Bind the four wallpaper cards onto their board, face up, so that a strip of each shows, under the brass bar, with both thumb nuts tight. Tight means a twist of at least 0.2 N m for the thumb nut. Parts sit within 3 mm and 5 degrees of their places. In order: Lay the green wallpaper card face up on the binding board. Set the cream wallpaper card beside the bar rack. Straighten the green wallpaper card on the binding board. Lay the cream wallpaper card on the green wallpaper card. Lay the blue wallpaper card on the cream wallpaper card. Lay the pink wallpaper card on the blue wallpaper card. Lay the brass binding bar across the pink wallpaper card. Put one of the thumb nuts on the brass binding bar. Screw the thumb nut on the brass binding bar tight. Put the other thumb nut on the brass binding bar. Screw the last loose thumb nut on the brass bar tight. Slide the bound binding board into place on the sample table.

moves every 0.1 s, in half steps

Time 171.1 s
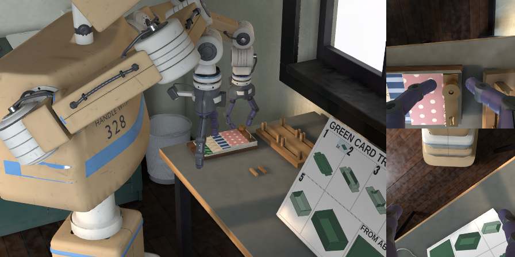C527 R506672566500600500525500597126t500426646i500574647e486597516 L535738718500600501592500539039t500528646i500473646e488642711

L501496489500486497500t500496499i500505499
L501496486500484500500t500499500i500500501
L501498486500484500500t500496499i500505499
L501498492500490500500t500501501i500498501
Lt500501500
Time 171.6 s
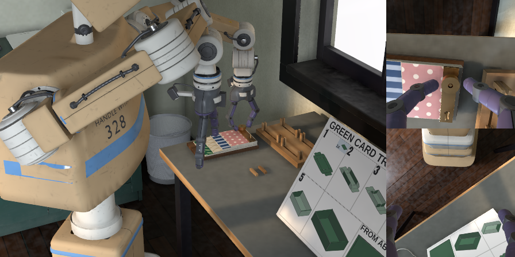C527 R506672566500600500525500597126t500426646i500574647e486597516 L536738715500600501587499549034t500526646i500476646e489643711

hold
hold
Lt500496500i500505500
L496496498
Lt500496500i500505500
Lt500496500i500505500
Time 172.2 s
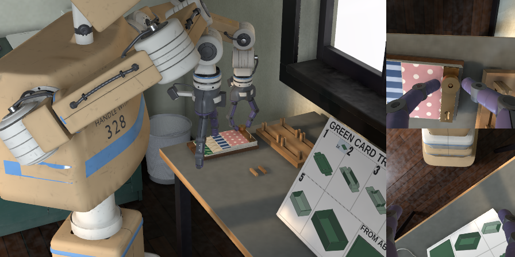C527 R506672566500600500525500597126t500426646i500574647e486597516 L536738715500600501587499549027t500523646i500479647e489643711

Lt500496500i500505500
Lt500496500i500505500
Lt500496500i500501499
Lt500498499i500505498
Lt500495498i500510496
Lt500492496i500516494
Lt500491497
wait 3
L496498498500522500500t500485494i500524490
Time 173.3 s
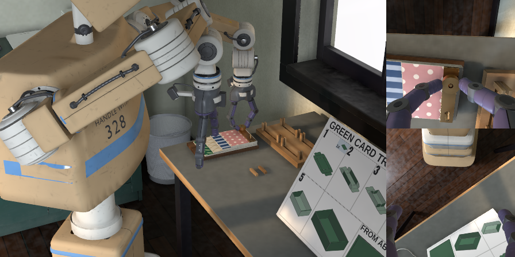C527 R506672566500600500525500597126t500426646i500574647e486597516 L536738715500600501588499548020t500518645i500482646e489643711

L496500498500542500500t500477489i500535481
L497500500500548500500t500475488i500537479
L497500497500544500500
L496498495500528500500i500535480
L496498495
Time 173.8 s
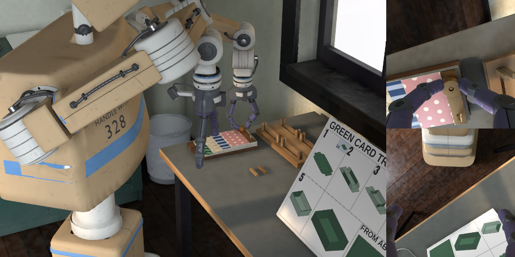C527 R506672566500600500525500597126t500426646i500574647e486597516 L535739716500600501599500517016t500517645i500485645e489643711

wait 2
Lt500481492i500527487
Lt500493498i500510497
L496496495t500501500i500499500
Lt500503500i500497500
Lt500504500i500496500
Lt500509500i500489500
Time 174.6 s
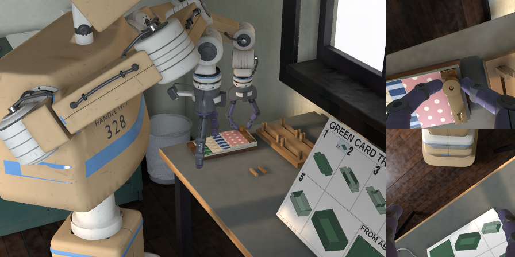C527 R506672566500600500525500597126t500426646i500574647e486597516 L535739715500600500599500517023t500521645i500482646e489643711

Lt500509500
Lt500504500i500493500
hold
L497494500
L497492500
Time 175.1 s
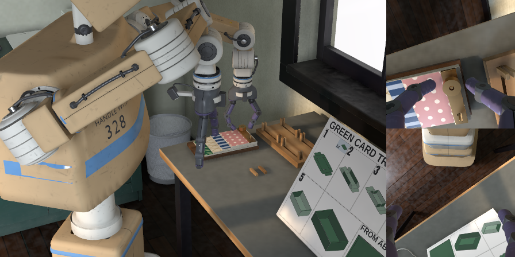C527 R506672566500600500525500597126t500426646i500574647e486597516 L535739715500600500599500517040t500528646i500472646e489643711

L496492498
hold
hold
hold
L497496497500524500500t500496500i500504500
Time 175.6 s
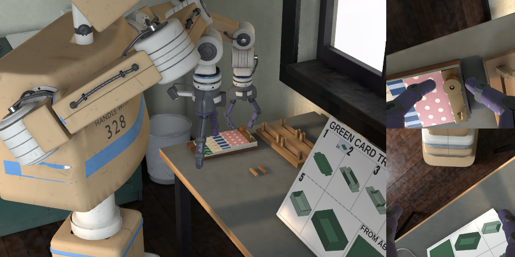C527 R506672566500600500525500597126t500426646i500574647e486597516 L535738715500600501599500517040t500528646i500472646e489642711

L499498496500544500500
L499498496500534500500t500496500i500504500
L499496496500514500500t500496500i500504500
L497496497t500496500i500504500
Lt500496500i500504500
